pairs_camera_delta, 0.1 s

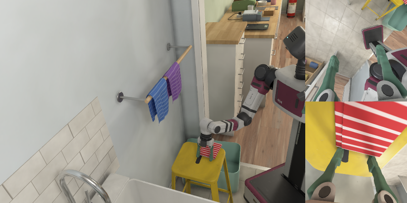R 309 328 1510, 1 95 32, 85 16 -50, 66. L 620 62 949, 15 83 54, -34 -47 82, 100. Camera 1799, -15 -83 -54

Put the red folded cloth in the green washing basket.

R: position x=+7 y=-16 z=+1 rotation rx=-0.2 ry=-3.0 rz=-2.7 | L: position x=+0 y=+0 z=+0
